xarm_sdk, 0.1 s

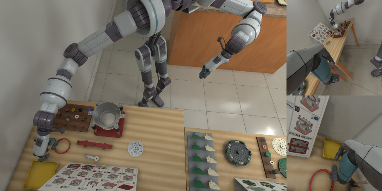R 181 -1004 69, 1 0 -100, 40 -92 1, 9, tips 24 37 133, 26 78 135, 8 55 93. L 414 23 225, -2 -2 -100, 2 100 -2, 23, tips 21 -28 153, 22 -88 154, 9 -54 93. Base. Camera 663 -740 1113, -37 34 -87, 63 78 3
right.set_servo_cartesian([180.6, -1003.6, 68.7, 179.6, -0.3, 23.3])
right.set_gripper_position(63)
right.move_thumb(24.3, 37.3, 133.2)
right.move_index(26.3, 78.4, 135.0)
right.move_middle(8.5, 54.5, 93.2)
left.set_servo_cartesian([414.1, 23.4, 225.5, -179.0, -1.4, 178.8])
left.set_gripper_position(165)
left.move_thumb(21.5, -27.9, 153.0)
left.move_index(22.1, -88.5, 154.2)
left.move_middle(8.6, -54.3, 92.9)
base.move(0.0, 0.0, 0.0)

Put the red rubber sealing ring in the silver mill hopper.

right.set_servo_cartesian([177.4, -994.9, 46.0, 179.7, -0.3, 22.8])
right.set_gripper_position(61)
right.move_thumb(24.2, 37.9, 132.7)
right.move_index(26.3, 79.0, 135.2)
right.move_middle(8.5, 54.7, 93.4)
left.set_gripper_position(166)
left.move_thumb(21.3, -27.6, 153.1)
left.move_index(21.8, -88.5, 154.2)
left.move_middle(8.5, -54.2, 92.6)
base.move(-0.1, 0.0, 0.0)
